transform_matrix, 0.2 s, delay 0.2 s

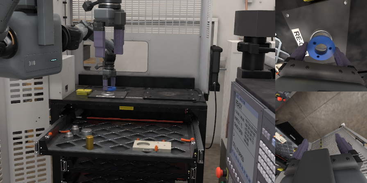R 579 -276 1628, 0 0 -100, 0 -100 0, 94. L -92 839 1268, 0 0 -100, 0 100 0, 87. Base. Camera 1120 -1177 1726, -44 88 -20, 89 45 2
right matrix: 1.000 0.000 0.003 0.579 0.000 -1.000 0.001 -0.276 0.003 -0.001 -1.000 1.628; gripper: 0.094
left matrix: -1.000 0.001 0.005 -0.092 0.001 1.000 0.001 0.839 -0.005 0.001 -1.000 1.268; gripper: 0.087
base: 0.000 0.000 0.000

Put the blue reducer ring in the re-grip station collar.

left matrix: -1.000 0.000 0.004 -0.104 0.000 1.000 0.003 0.836 -0.004 0.003 -1.000 1.249; gripper: 0.077
